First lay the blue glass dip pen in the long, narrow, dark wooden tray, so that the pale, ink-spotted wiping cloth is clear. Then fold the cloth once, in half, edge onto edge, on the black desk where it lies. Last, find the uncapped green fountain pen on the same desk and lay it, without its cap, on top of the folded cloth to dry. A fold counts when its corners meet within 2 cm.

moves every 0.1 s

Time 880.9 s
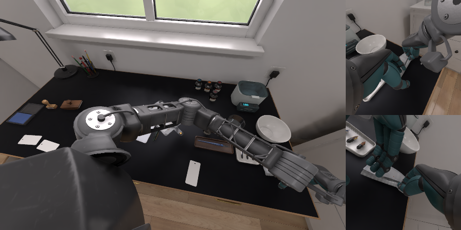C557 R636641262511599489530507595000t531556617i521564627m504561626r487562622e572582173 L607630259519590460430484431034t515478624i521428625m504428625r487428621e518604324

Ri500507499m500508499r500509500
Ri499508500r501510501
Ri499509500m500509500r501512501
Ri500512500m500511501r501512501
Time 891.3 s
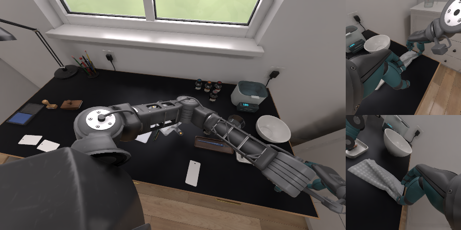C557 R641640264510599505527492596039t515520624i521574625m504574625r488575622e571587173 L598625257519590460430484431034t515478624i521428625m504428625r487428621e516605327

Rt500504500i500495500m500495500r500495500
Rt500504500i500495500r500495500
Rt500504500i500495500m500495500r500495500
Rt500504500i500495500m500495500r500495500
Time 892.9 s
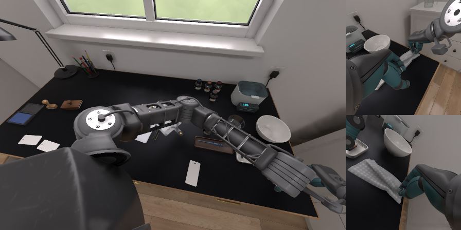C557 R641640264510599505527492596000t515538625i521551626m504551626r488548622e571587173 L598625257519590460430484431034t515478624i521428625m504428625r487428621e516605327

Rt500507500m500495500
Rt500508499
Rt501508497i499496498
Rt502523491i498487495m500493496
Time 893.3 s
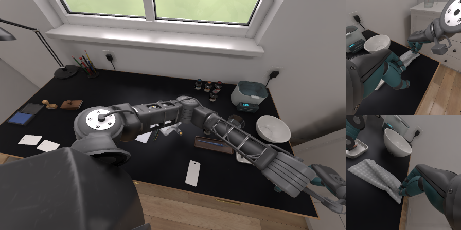C557 R641640264510599505527492596000t514538626i521549625m504549626r488547621e571587173 L598625257519590460430484431034t515478624i521428625m504428625r487428621e516605327

Rt504535483i497480491m501490494
Rt506541478i498478488m501489493
hold
hold
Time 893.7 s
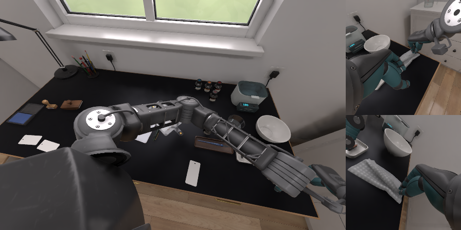C557 R641640264510599505527492596000t514541625i521550625m504547625r488547621e571587173 L598625257519590460430484431034t515478624i521428625m504428625r487428621e516605327

Ri497477488
hold
hold
hold
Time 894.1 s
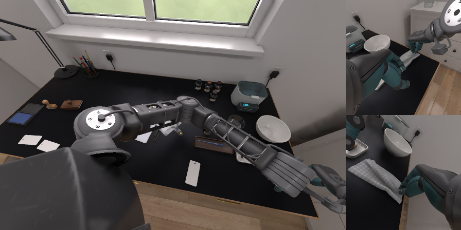C557 R641640264510599505527492596000t515542625i522550626m504546624r488547621e571587173 L598625257519590460430484431034t515478624i521428625m504428625r487428621e516605327

R500497500
R500493501
R502490503
R503490505
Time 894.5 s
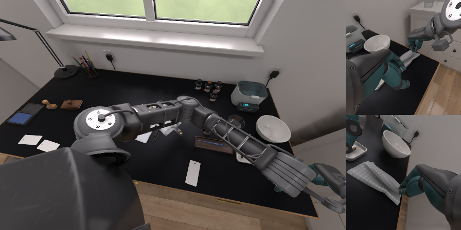C557 R641637265510599505527492596000t515542625i522550626m504546624r488547621e571586173 L598625257519590460430484431034t515478624i521428625m504428625r487428621e516605327

R504492507
R504495508
R504499509498500497500
R503501509496499495500
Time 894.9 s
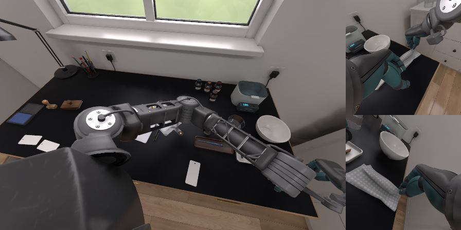C557 R643636268512599503527494596000t515542625i522550626m504546624r488547621e571585178 L598625257519590460430484431034t515478624i521428625m504428625r487428621e516605327

R502502506496500496500
hold
hold
hold
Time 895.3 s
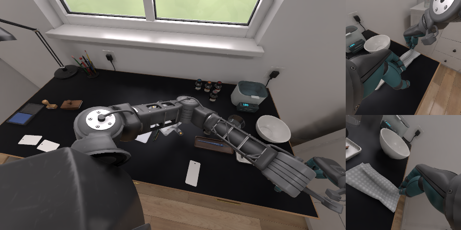C557 R643636269515599501527495596000t515542625i522550626m504546624r488547621e571584181 L598625257519590460430484431034t515478624i521428625m504428625r487428621e516604327

hold
R501503503503499499500
R502506506505499499500
R502509505505500499500
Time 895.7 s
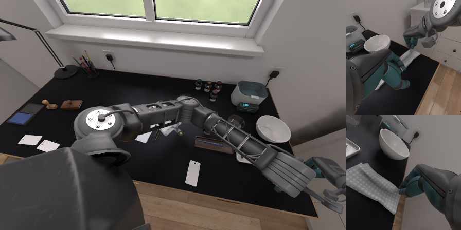C557 R644638271516599505526491596000t515542625i522550626m504546624r488547621e570585181 L598625257519590460430484431034t515478624i521428625m504428625r487428621e516605327

R502509504504500499500
R501508503
R501506502501499499500
hold
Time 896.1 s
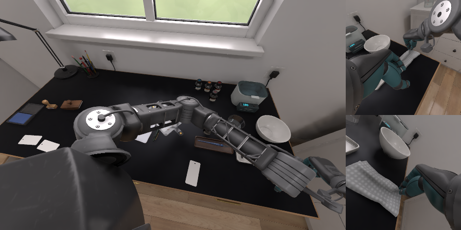C557 R645641272517598508525488596000t515542625i522550626m504546624r488547621e570588182 L598625257519590460430484431034t515478624i521428625m504428625r487428621e516605327

R500501500
hold
hold
R500500501500501501500t505537480i497477488
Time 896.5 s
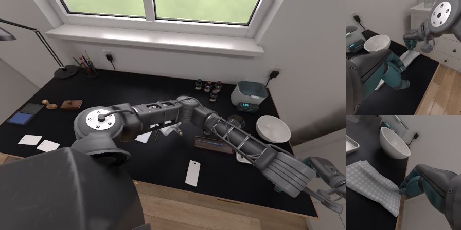C557 R645641272517598508525488596000t515542625i522550626m504546624r488547621e570588181 L598625257519590460430484431034t515478624i521428625m504428625r487428621e516605327

Rt503525487i498486493m500499497r499506501
R501500502t501502497i499505499m500512501r500511501
R501500502t500484500i500516501m500517501r499520501
R500500503t501480500i500519499m500521501r500515500
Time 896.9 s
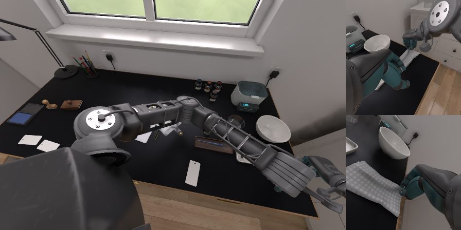C557 R645641273516598508526488596008t515536624i521559626m504559625r487561622e569588183 L598625257519590460430484431034t515478624i521428625m504428625r487428621e516605327

R500499503t501480501i500517500m500515501r501508499
R501498504t500492500i500507499m500508500r501506499
R501496504t500499500i500501500m500502500r500504500
R501495504
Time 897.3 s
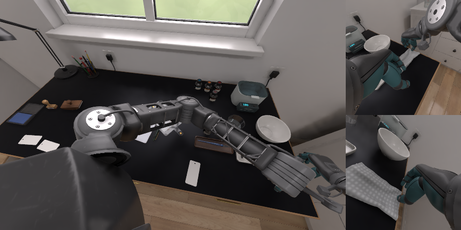C557 R645640274516598508526488596031t515523624i521570625m504570625r488569621e569588185 L598625257519590460430484431034t515478624i521428625m504428625r487428621e516605327

R501492503
R500488501503499499500e502494491
R499482497507499498500
R500477488509499498500
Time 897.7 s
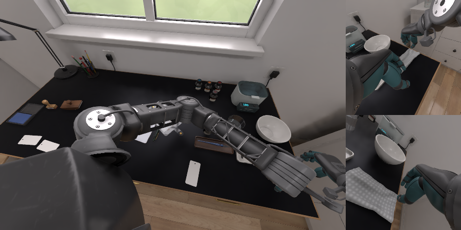C557 R645633274518597514525481595030t515524624i521569625m504570625r487570622e570586181 L598624257519590460430484431034t515478624i521428625m504428625r487428621e516604327

R500474481508499498500
R501477478
R501481478
R501486483
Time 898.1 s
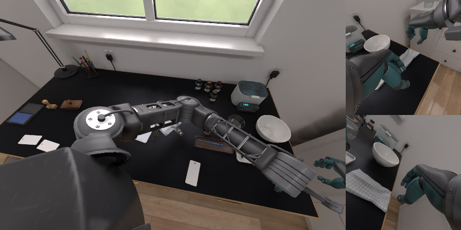C557 R645624265520596520524476594030t515524624i521569625m504570625r487570622e572584168 L598624257519590460430484431034t515478624i521428625m504428625r487428621e516604327

R501490487
hold
R500499498
R500500500
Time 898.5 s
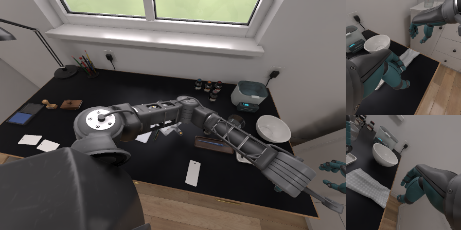C557 R646622263520596520524476594030t515524624i521569625m504570625r487570622e572583165 L598624257519590460430484431034t515478624i521428625m504428625r487428621e516604327

hold
L500499500
R500496500e500494500 L500495500e500494502
R500489500e500487500 L500488500e500487502
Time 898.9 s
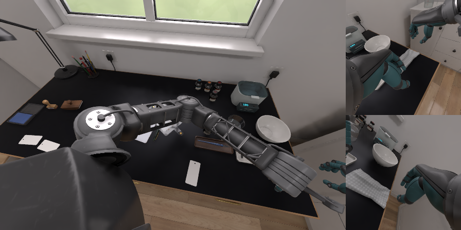C557 R645621263519596520524476594030t515524624i521569625m504570625r487570622e572583165 L598623257519590460430484431034t515478624i521428625m504428625r487428621e516604327

R501480500e500481500 L500481500e500481501
R501474500e500477500 L500476500e500478500
R500473500e500476500 L500474500e500477500
R500476500e500477500 L500476500e500477500
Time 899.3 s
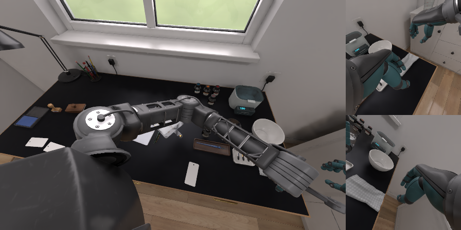C557 R646618260520596520523476594030t515524624i521569625m504570625r487570622e573582162 L598621254519590460430484430034t515478624i521428625m504428625r487428621e516603324

R500479500e500478500 L500478500e500478500
R500479500e500478500 L500479500e500479500
R500479500e500479499 L500479500e500479500
R500480500e500480499 L500479500e500480500
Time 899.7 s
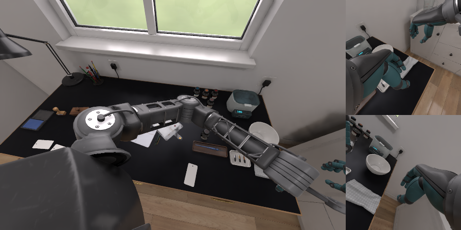C557 R640616261519596520523476594030t515524624i521569625m504570625r487570622e566579162 L592618254519590460430484430034t515478624i521428625m504428625r487428621e510600324

R500483500e500481500 L500482500e499481501
R500488500e500484500 L500489500e498484501
L500496500
L500500500
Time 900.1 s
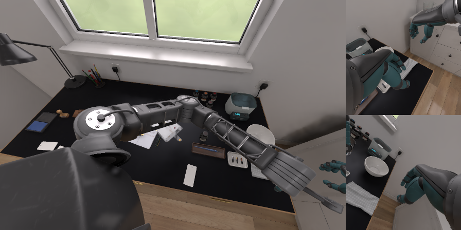C557 R645624260519596520523476594030t515524624i521569625m504570625r487570622e572585161 L597627254519590460430484430034t515478624i521428625m504428625r487428621e515606323

hold
hold
hold
hold
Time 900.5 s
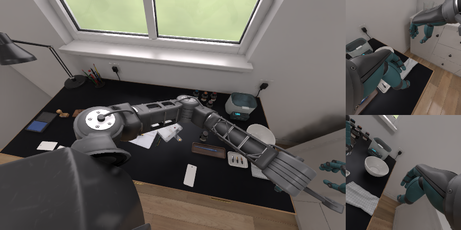C557 R645624260519596520523476594030t515524624i521569625m504570625r487570622e572585161 L598626254519590460430484430034t515478624i521428625m504428625r487428621e515606323

Lt500506501i499493502m500507496r501503499
Lt500518502i497480502m501521482r501517490
R500500500 Lt500527500i495472500m502528462r502531469
Lt500528498i495474497m502518460r502528452
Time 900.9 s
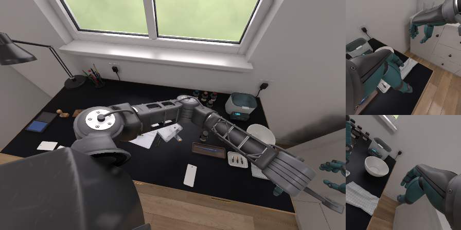C557 R645624260519596520523476594030t515524624i521569625m504570625r487570622e572585161 L598626253519590460430484430054t515498626i517404627m505454597r489453601e515606323

Lm501506472r502514461
Lm501501488r501501479
Lm500501494r501501493
Lm500501495r500500495
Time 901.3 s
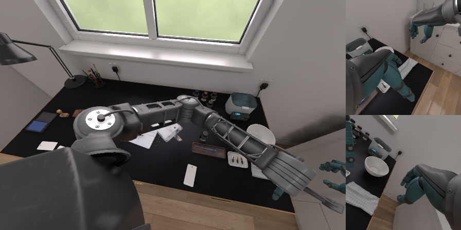C557 R645624260519596520523476594030t515524624i521569625m504570625r487570622e572585161 L598626253519590460430484430071t515512623i515395624m506456577r490461570e515606323

Lm500500497r500500496
B498497504
B495490514
Lt500501500 B490481528
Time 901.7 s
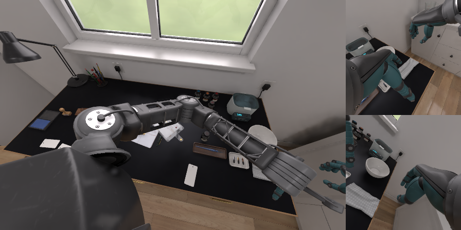C557 R645624261519596520522476595030t515524624i521569625m504570625r487570622e572585161 L597626254520590461431484429071t515512623i515395624m506456574r490460566e515606323

B484471541
B479463552
B474457561
B469454568
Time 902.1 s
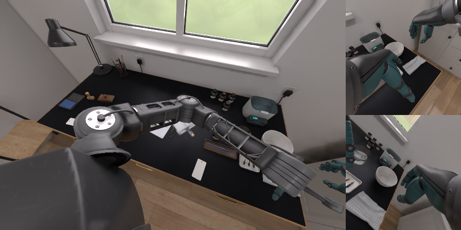C557 R642617258519596520523476594030t515524624i521569625m504570625r487570622e569578159 L595619251519590460431484430072t515513623i515395624m506456574r490460566e516599322

B464452574
B460451577
B456453577
B455458575
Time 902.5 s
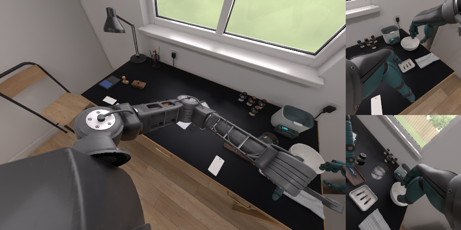C557 R636622259519596520521476595030t515524624i521569625m504570625r487570622e566583159 L589624252520590461432484429072t515513623i515395624m506456574r490460566e510604321

B456463570
B459469564
B464475555
B470481545
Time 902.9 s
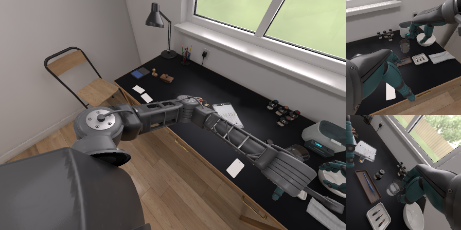C557 R642620262519596520521476595030t515524624i521569625m504570625r487570622e572580162 L595622255520590461432484429072t515513623i515395624m506456574r490460566e514602324

B478488532
B487494519
hold
hold
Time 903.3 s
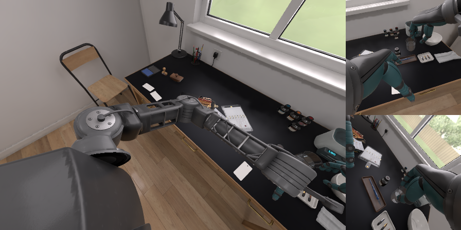C557 R644620260520596519524476594030t515524624i521569625m504570625r487570622e570580162 L596622254519590460430484431072t515513623i515395624m506456574r490460566e515602324

hold
hold
hold
hold
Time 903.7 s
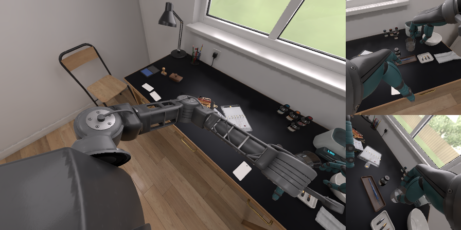C557 R643620260519596520524476594030t515524624i521569625m504570625r487570622e570581162 L596622254519590460430484431072t515513623i515395624m506456574r490460566e514602324

hold
hold
hold
hold
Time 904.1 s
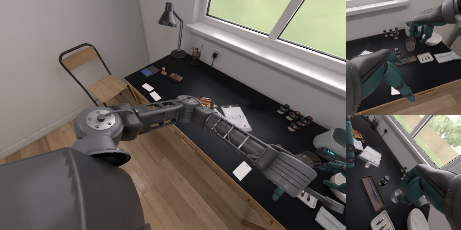C557 R644620260519596520524476594030t515524624i521569625m504570625r487570622e570581162 L596622254519590460430484431072t515513623i515395624m506456574r490460566e514602324

L496502511501499501500t500487502i500516502
L491503524503499502500t500486502i500517502
L487505537505499503500t500486501i500515501
L484507544506498503500i500511500
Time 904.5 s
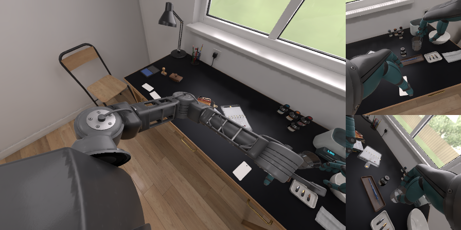C557 R644620260519596520524476594030t515524624i521569625m504570625r487570622e570581162 L592624265517592465431486429048t515497627i515412626m506456574r490460566e510602330

L482508548506498504500i500511500e476495529
L481508550506498504500t500498498i500511500e474493529
L482507551507498504500t500491500i500511500e472493528
L481508551507497504500t500489500i500512500e472493525
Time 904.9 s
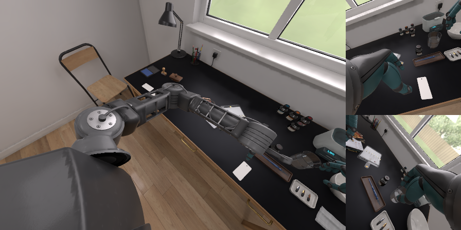C557 R644620260520596520524476594030t515524624i521569625m504570625r487570622e570581162 L584627287513596475434489425035t515492625i515426626m506456574r490460566e499600342

L481508550507497504500t500489500i500506500
L481508551507498504500t500490500i500506500
L482508551507498504500t500490500
L482508551507498504500t500490500
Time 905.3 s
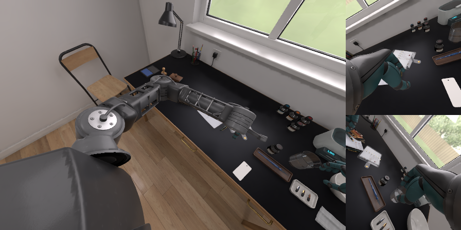C557 R644620260520596520524476594030t515524624i521569625m504570625r487570622e570581162 L576631309508599485437493422019t515479625i515433626m506456574r490460566e486597352

L481508550507498504500t501493499i501509498m500500499r500500499e470488517
L481508550507498504500t500496500i499500500m500500499e470486516
L481508551507497504500t500498500i499499500m499500500
L481509551506497504500m500500501
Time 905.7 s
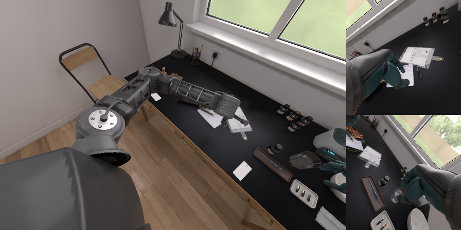C557 R644619260520596520524476594030t515524624i521569625m504570625r487570622e570580162 L568634331503600495440498420013t515473625i515434626m506456574r490460566e473591358

L482512550505498503500
L482515549504499502500i500499500r500500501
L483516546
L484516542
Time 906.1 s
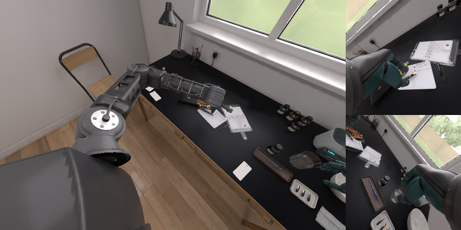C557 R644619260520596520524476594030t515524624i521569625m504570625r487570622e570580162 L561641352500600499442500419013t515473625i515434626m506456575r490460566e460588362

L487514534
L490512528
L493509520
L495506514
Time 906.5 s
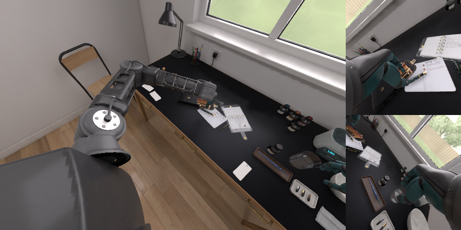C557 R644619260519596520524476594030t515524624i521569625m504570625r487570622e570580162 L557645363500600499442500419013t515473625i515434626m506456575r490460566e453585363

L497503506
L499501502
hold
hold
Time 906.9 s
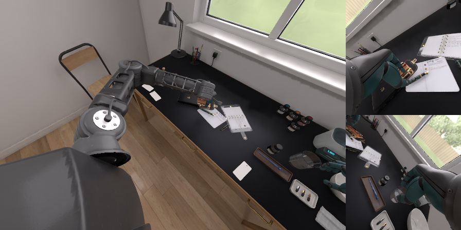C557 R644619260520596520524476594030t515524624i521569625m504570625r487570622e570580162 L556646364500600499442500419013t515473625i515434626m506456575r490460566e452585363

L505508499501500501500
L510517498501499501500e513508498
L513524496
L512526497
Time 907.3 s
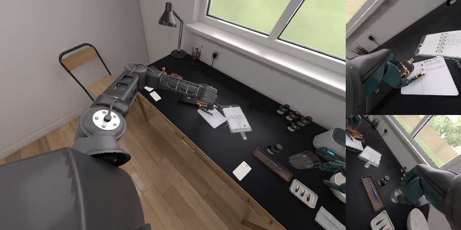C557 R644620260520596520524476594030t515524624i521569625m504570625r487570622e570581162 L560654363499600500442500418013t515473625i515434626m506456575r490460566e456588362

L507527498
L503522499
L501517500
L500512500
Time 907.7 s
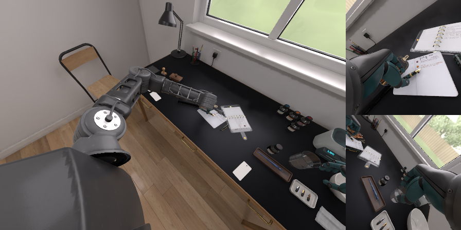C557 R644620260520596520524476594030t515524624i521569625m504570625r487570622e570581162 L562662362499600500442500418013t515473625i515434626m506456575r490460566e460592361

L500506500
L500502500
hold
hold
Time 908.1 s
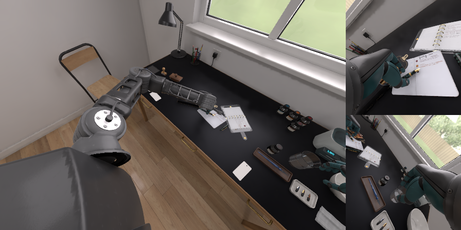C557 R644620260520596520524476594030t515524624i521569625m504570625r487570622e570581162 L562663362500600500442500418013t515473625i515434626m506456575r490460566e460593360

L500501500
L500503500
L500505500
L500506500
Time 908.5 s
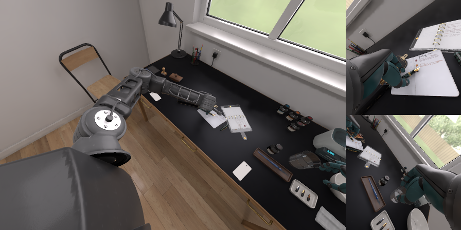C557 R644620260520596520524476594030t515524624i521569625m504570625r487570622e570581162 L562665363500600500442500418013t515473625i515434626m506456575r490460566e460593360

L500506500
L500506500
L500506500
L500500500
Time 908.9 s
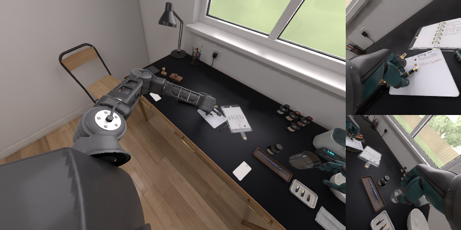C557 R644620260520596520524476594030t515524624i521569625m504570625r487570622e570581162 L562666362500600500442500418014t515474625i515434625m506456575r490460566e460594360

hold
hold
hold
hold
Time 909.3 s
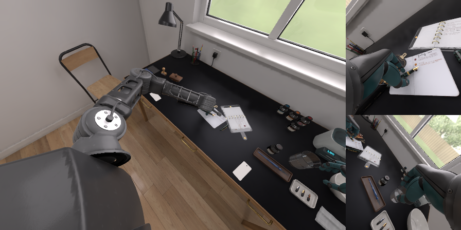C557 R644620260520596520524476594030t515524624i521569625m504570625r487570622e570581162 L562666362500600500442500418013t515473625i515434625m506456575r490460566e460594360

hold
hold
hold
L500499500
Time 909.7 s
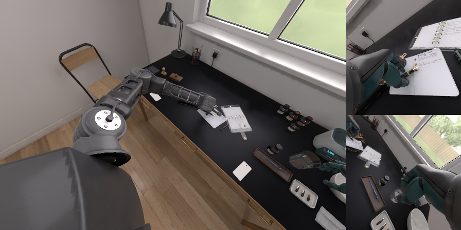C557 R644620260520596520524476594030t515524624i521569625m504570625r487570622e570581162 L562666362500600500442500418013t515473625i515434625m506456575r490460566e460594360

hold
hold
hold
Lt500494500i500505500
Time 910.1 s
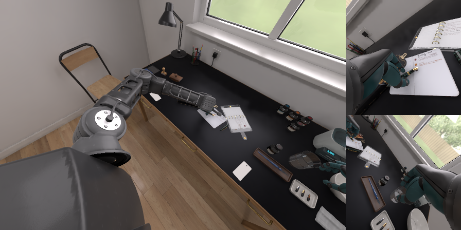C557 R644620260520596520524476594030t515524624i521569625m504570625r487570622e570581162 L562666362500600500442500418013t515473625i515434625m506456575r490460566e460594360

hold
Li500506500
Lt500495500i501506500
Lt500495500i501506500
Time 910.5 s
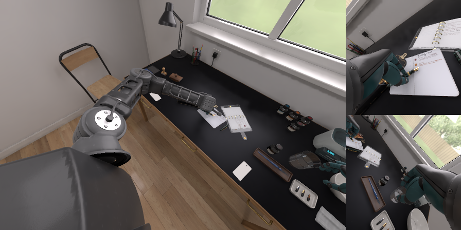C557 R644620260520596520524476594030t515524624i521569625m504570625r487570622e570581162 L562666362500600500442500418003t515467625i516440626m506456575r490460566e460594360

Lt500495500i501506500
Lt500497499i500504499m500500499r500500499
Lt501493497i501508497m500500497r500500498
L499501500t501488496i502512495r500500497
